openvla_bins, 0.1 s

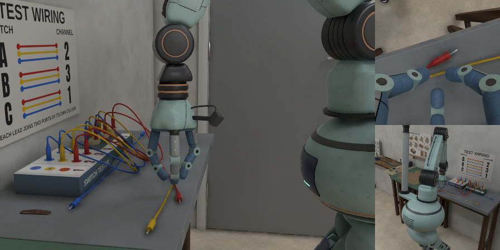R -27 97 762, 0 99 14, -82 8 -57, 24, tips 0 -20 146, 17 10 146, -17 10 147. Base. Camera 308, 0 -98 -22

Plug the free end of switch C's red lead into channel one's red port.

128 128 128 127 128 128 43 128 128 128 128 128 128 128 128 128 128 128 128
